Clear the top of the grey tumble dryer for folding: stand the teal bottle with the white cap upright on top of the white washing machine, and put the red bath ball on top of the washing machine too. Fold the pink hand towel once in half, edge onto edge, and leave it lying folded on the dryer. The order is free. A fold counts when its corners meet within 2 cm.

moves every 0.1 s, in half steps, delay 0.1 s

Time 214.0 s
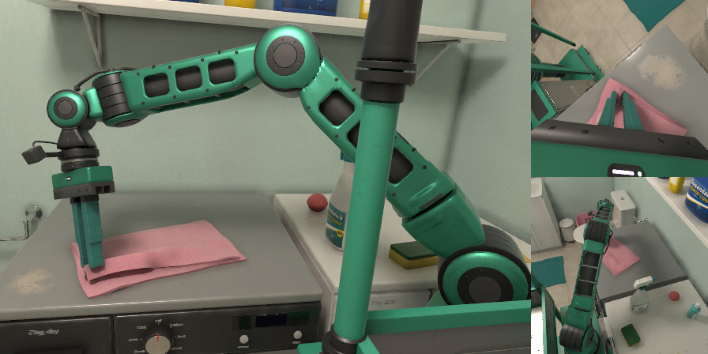C516 R426595410519594471422532554024e510499417

R501502498
hold
R501500498501500498516
hold
R502496497500500500520
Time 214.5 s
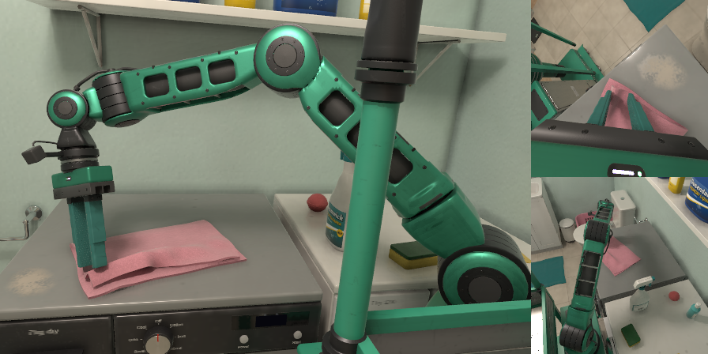C516 R426595410519594471422532554040e510499417

R502490497
R501488498
R498490499
R500490500500500500506
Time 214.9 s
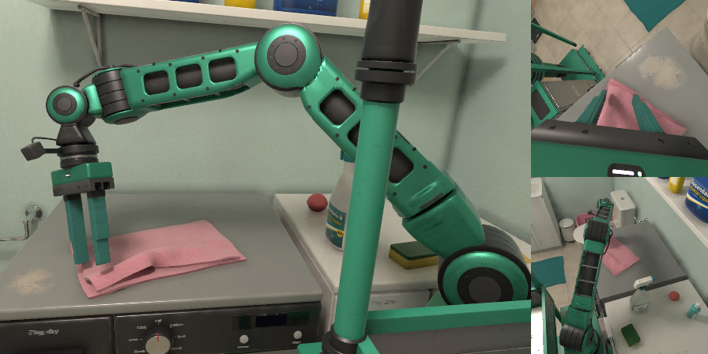C516 R426593410519594471422532554060e511499417

R500484500
R502478501500500500506
R499470502
R498466503
